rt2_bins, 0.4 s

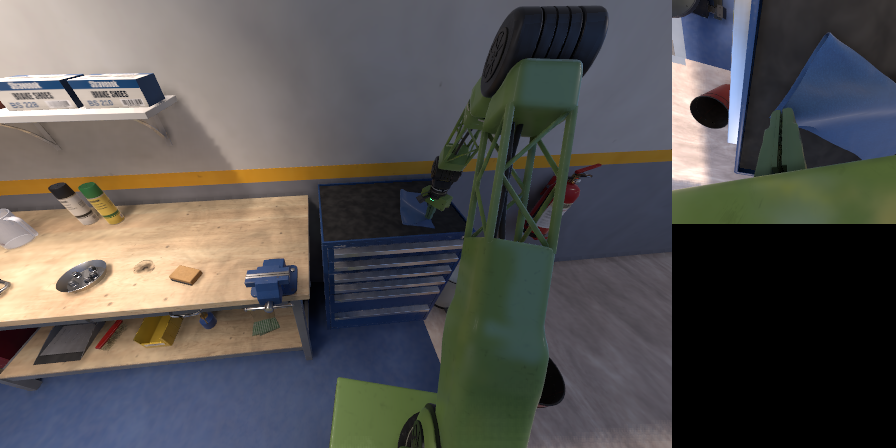R 821 -91 1010, 1 1 -100, 72 69 1, 1. Base. Head 8 42. Camera 23 206 1652, 74 10 -67, 14 -99 0

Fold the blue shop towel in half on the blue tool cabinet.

0 130 116 109 128 129 116 255 128 128 128 128 128
